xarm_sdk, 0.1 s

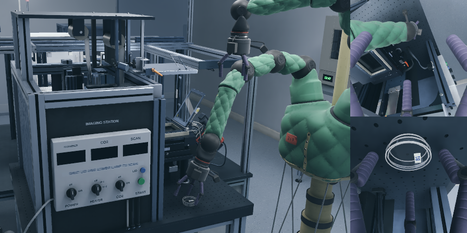R 702 -37 27, 37 -4 -93, -37 91 -19, 87. L 543 18 517, 0 0 -100, 0 100 0, 102. Camera 1390 1249 780, -42 -86 -27, -90 43 3
right.set_servo_cartesian([701.7, -37.4, 27.5, -168.6, 18.8, -154.2])
right.set_gripper_position(725)
left.set_servo_cartesian([542.8, 18.1, 516.7, 179.9, -0.1, 179.9])
left.set_gripper_position(850)

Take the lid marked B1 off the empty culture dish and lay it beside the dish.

right.set_servo_cartesian([702.3, -37.1, 27.8, -168.6, 18.8, -154.2])
right.set_gripper_position(458)
left.set_servo_cartesian([543.0, 18.0, 516.6, 179.9, -0.1, 179.9])
